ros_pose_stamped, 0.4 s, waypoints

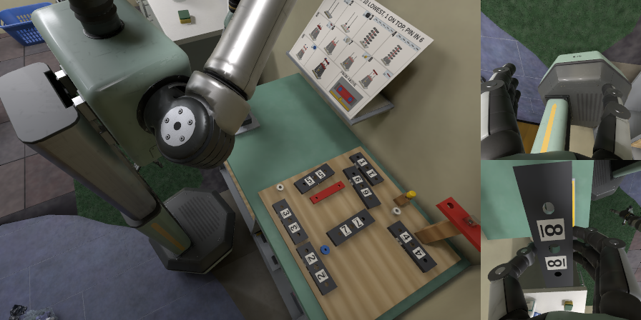R 469 120 1173, 0 1 -100, -97 26 0, 48, tips 0 -44 145, 23 23 146, 0 22 147, -23 23 146. L -22 363 471, -17 -12 -98, 96 -25 -13, 126, tips 0 76 145, 23 -74 147, 0 -74 147, -23 -74 147. Base. Camera -36 -481 1701, 34 38 -86, 77 -64 2
right_pose: {position: {x: 0.4685, y: 0.1195, z: 1.1729}, orientation: {x: -0.609, y: 0.793, z: 0.002, w: 0.002}}
right_gripper: {position: 0.0482}
right_thumb: {thumb_x: 0.0000, thumb_y: -0.0439, thumb_z: 0.1448}
right_index: {index_x: 0.0230, index_y: 0.0234, index_z: 0.1463}
right_middle: {middle_x: 0.0000, middle_y: 0.0220, middle_z: 0.1472}
right_ring: {ring_x: -0.0230, ring_y: 0.0235, ring_z: 0.1462}
left_pose: {position: {x: -0.0218, y: 0.3625, z: 0.4707}, orientation: {x: -0.783, y: -0.613, z: 0.104, w: 0.004}}
left_gripper: {position: 0.1261}
left_thumb: {thumb_x: 0.0000, thumb_y: 0.0757, thumb_z: 0.1449}
left_index: {index_x: 0.0230, index_y: -0.0741, index_z: 0.1465}
left_middle: {middle_x: 0.0000, middle_y: -0.0741, middle_z: 0.1465}
left_ring: {ring_x: -0.0230, ring_y: -0.0741, ring_z: 0.1465}
base: {forward: 0.0000, left: 0.0000, turn_left: 0.000}

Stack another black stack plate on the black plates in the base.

right_pose: {position: {x: 0.4577, y: 0.1221, z: 1.1471}, orientation: {x: -0.608, y: 0.794, z: 0.002, w: 0.001}}
right_gripper: {position: 0.0341}
right_thumb: {thumb_x: 0.0000, thumb_y: -0.0174, thumb_z: 0.1405}
right_index: {index_x: 0.0230, index_y: 0.0098, index_z: 0.1422}
right_middle: {middle_x: 0.0000, middle_y: 0.0058, middle_z: 0.1417}
right_ring: {ring_x: -0.0230, ring_y: 0.0097, ring_z: 0.1415}
left_pose: {position: {x: -0.0218, y: 0.3622, z: 0.4710}, orientation: {x: -0.783, y: -0.613, z: 0.105, w: 0.005}}
base: {forward: 0.0000, left: 0.0002, turn_left: 0.000}
